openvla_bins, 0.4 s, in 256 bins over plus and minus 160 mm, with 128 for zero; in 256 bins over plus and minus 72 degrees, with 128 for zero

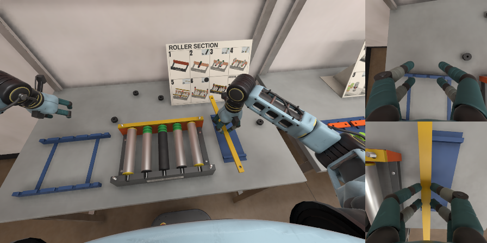R 176 25 626, 0 57 82, 98 -15 10, 12, tips 19 -15 130, 19 14 130, -19 14 130, -19 -15 130. L -478 -39 569, -22 19 96, 97 -2 23, 46, tips 18 31 131, 19 -31 131, -19 -31 131, -19 31 131. Base. Camera 613, 0 -58 -81

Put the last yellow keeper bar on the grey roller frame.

76 145 82 139 103 95 0 128 128 128 128 128 128 128 128 128 128 128 128 128 128 128 128 128 128 105 128 128 128 128 128 128 128 128 128 128 128 128 128 128 128
